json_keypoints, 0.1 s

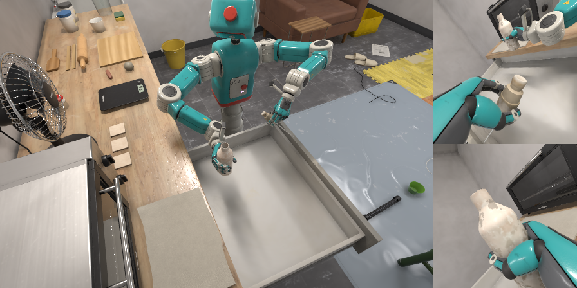R 501 -225 1017, 91 42 1, 42 -90 11, 16, tips 13 14 79, 15 44 81, 1 35 80, -8 39 79, -18 48 72. L 365 -6 989, -17 -38 -91, -82 57 -9, 22, tips 10 -15 82, 15 -46 83, 4 -47 82, -6 -27 38, -14 -27 34. Camera 857 -378 1588, -61 19 -77, 37 93 -6
{"right": {"points": [392.6, -275.9, 1015.3, 494.0, -209.2, 1014.7, 509.0, -241.5, 1018.5], "thumb": [12.9, 14.1, 79.4], "index": [14.7, 44.0, 80.6], "middle": [1.1, 35.5, 80.0], "ring": [-8.2, 39.3, 79.4], "little": [-18.1, 48.0, 71.6]}, "left": {"points": [385.7, 39.8, 1098.2, 348.5, 5.5, 987.5, 382.4, -18.2, 991.2], "thumb": [9.8, -15.0, 81.8], "index": [15.2, -45.7, 82.9], "middle": [3.9, -47.2, 82.4], "ring": [-6.1, -26.7, 38.0], "little": [-14.1, -26.8, 33.9]}}

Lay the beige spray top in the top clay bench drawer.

{"right": {"points": [386.6, -295.1, 1018.9, 499.9, -254.2, 1019.2, 505.3, -274.6, 1021.5], "thumb": [15.9, 52.1, 58.6], "index": [12.5, 21.2, 71.8], "middle": [2.9, 27.6, 76.1], "ring": [-7.6, 35.8, 78.4], "little": [-17.6, 45.4, 71.7]}, "left": {"points": [387.0, 20.4, 1084.2, 363.3, -4.6, 968.5, 384.8, -20.9, 970.7], "thumb": [10.6, -26.1, 79.6], "index": [14.7, -39.1, 81.1], "middle": [3.4, -40.5, 80.7], "ring": [-6.1, -26.7, 38.5], "little": [-14.0, -26.9, 33.8]}}
